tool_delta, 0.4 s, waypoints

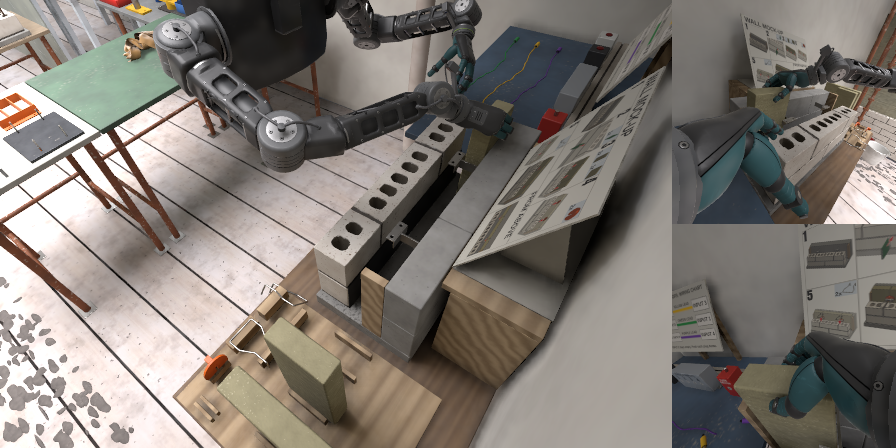R 366 618 819, 46 67 59, 80 -2 -60, 43, tips 15 16 124, 21 75 125, 3 75 125, -13 75 121. L 280 632 1045, -61 70 -37, -44 9 89, 96, tips 15 12 123, 21 -106 124, 4 -106 125, -13 -107 122. Base. Camera 1672, -5 78 63, 100 6 0

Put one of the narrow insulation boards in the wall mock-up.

R492501507499500499485t502546482i500473492m501485496r501493499 L500500500t500500500i500500500m500500500 B500500500
